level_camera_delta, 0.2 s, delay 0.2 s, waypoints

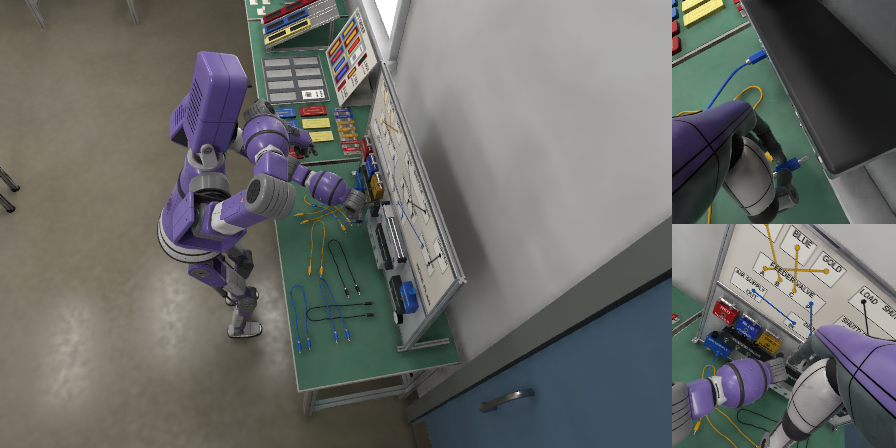R -32 1072 902, 0 100 0, 98 0 19, 72, tips 15 -12 123, 15 106 124, 6 44 74, -10 40 66. L 218 1522 934, 23 92 -31, 20 -36 -91, 0, tips 19 -35 106, 19 -56 108, 7 -45 63, -10 -43 56. Base. Camera 1576, 7 85 52, 100 -8 0

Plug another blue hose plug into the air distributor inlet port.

R500500500500500500499t500500500i500500500m500500500r500500500 L502499501500500500499t502490495i502510494m500500500r500500500 B500500500
